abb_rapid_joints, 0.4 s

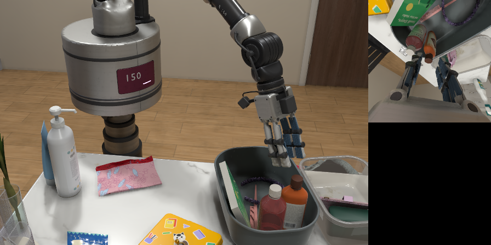R joints -4 69 56 -1 31 1, 769 51 230, 42 2 -91, -6 100 0, 44. Torso joints 181. Camera 1262 -633 788, -69 52 -50, 60 80 0
MoveAbsJ [-4.1,68.9,55.6,-0.5,30.8,0.8], vmax, fine, tool0;
g_MoveTo 43.8;
Set_torso [180.6];

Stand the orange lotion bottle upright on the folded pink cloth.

MoveAbsJ [-3.9,69.2,55.3,0.4,29.7,-0.5], vmax, fine, tool0;
